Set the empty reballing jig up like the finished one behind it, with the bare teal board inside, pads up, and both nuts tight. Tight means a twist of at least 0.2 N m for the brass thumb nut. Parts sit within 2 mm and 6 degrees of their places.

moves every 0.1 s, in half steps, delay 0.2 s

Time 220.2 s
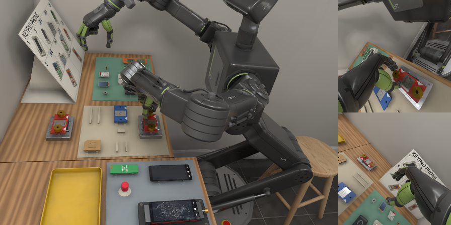C536 R451612486500600500408500460062t515508624i524585625m507585625r490541566l479539560e500587564 L501656457500600499474499404038t515479624i523427626m507427626r490460566l479461559e534595375

L503496503500424500500e536492483
L503496503500430500500
L501498501500442500500e513492496
L500498503499458501500e502508496
L500498503500476500500
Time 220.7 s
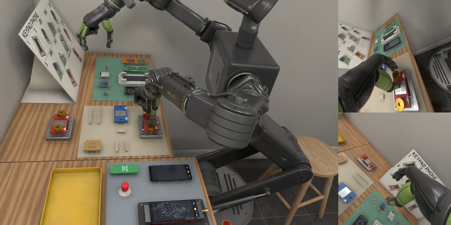C536 R451612486500600500408500460062t515508624i524585625m507585625r490541566l479539560e500587564 L502656457501600499545499411038t515479624i523427626m507427626r490460566l479461559e546591370

L501498501500492500500
hold
hold
hold
Lt500495500i500506500m500506500
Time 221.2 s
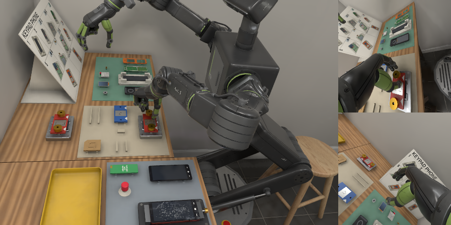C536 R451612486500600500408500460062t515508624i524585625m507585625r490541566l479539560e500587564 L501656457500600500562500421038t515479624i523427626m507427626r490460566l479461559e546592370

hold
Lt500495500i500506500m500506500
Lt500496500i500506500m500506500
Lt500496500i500506500m500506500
Lt500496500i500506500m500506500
Lt500496500i500501499m500506499
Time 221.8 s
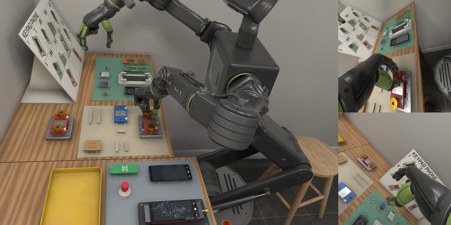C536 R451612486500600500408500460062t515508624i524585625m507585625r490541566l479539560e500587564 L501656457500600500562499421025t515474624i523434626m507434626r490460566l479461559e546592370

Lt500496499i500504499m499503499
Lt501490497i499507498m499505497r500500498l500500498
Lt501485495i499509497m499507496r500500497
L501498501500502500500t501488497i499507498m500506497l501500497
L501498501500514500500i499507498r500500497
L501496501500526500500r500500497l501499498
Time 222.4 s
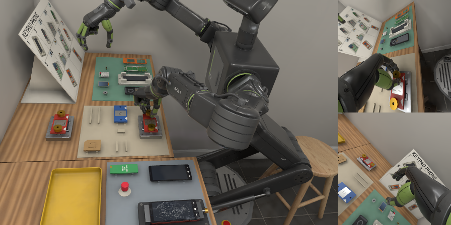C536 R451612486500600500408500460062t515508624i524585625m507585625r490541566l479539560e500587564 L501656457500600499561499421018t515471624i524438626m506438625r490460564l479460557e546592370

L501498501500542500500l500500498
L503498503500554500500r500500497l500500498
L503498503500562500500
L503498503500568500500r500499497l500499498e467518509
L504498502500570500500
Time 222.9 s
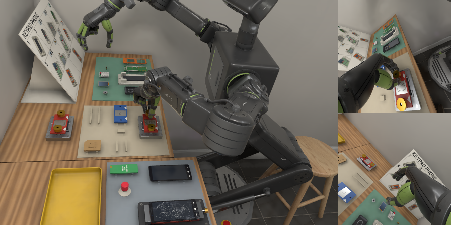C536 R451612486500600500408500460062t515508624i524585625m507585625r490541566l479539560e500587564 L501656457501600499535499407018t515471624i524437626m506438625r490460560l479460555e544596369

L504498502500570500500
L504498502500570500500r499499498l500499498e454508527
L503498500500570500500t501488496i498508497
L503498500500570500500t502486496i498509497m500507497
L504498502500570500500t502484495i498510497r500498499e451504541
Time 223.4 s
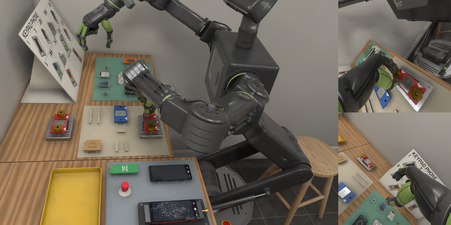C536 R451612486500600500408500460062t515508624i524585625m507585625r490541566l479539560e500587564 L501656457500600499465500406018t515471624i524437626m506438625r490458557l479459552e533600374

L503498500500568500500t502486496i499509497
L504498499500568500500t502484495i499510497m499507497
L504498499499570501500e456498547
L503498500497570500500
L503498500497568500500e462496550
